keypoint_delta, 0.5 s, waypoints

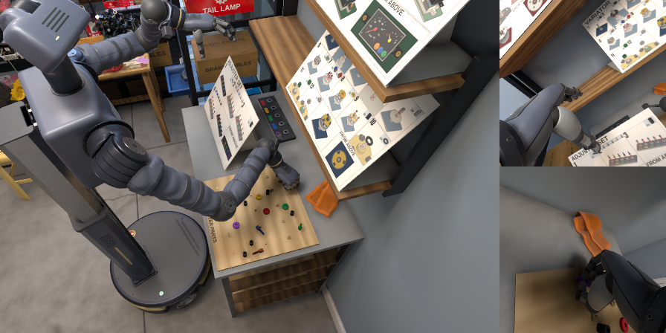R 148 1075 675, -4 100 -8, 91 0 -42, 0, tips 17 36 106, 19 54 108, 7 44 67, -10 41 60, -22 41 55. L -111 591 918, 40 91 9, -89 41 -21, 96, tips 15 12 123, 21 -106 124, 4 -106 125, -13 -107 122, -28 -104 102. Base. Camera 1082, -1 81 58, 100 1 0

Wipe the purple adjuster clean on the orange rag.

R500501501t500501500i500499500m500500500r500500499l500500500 L500500500 B500500500
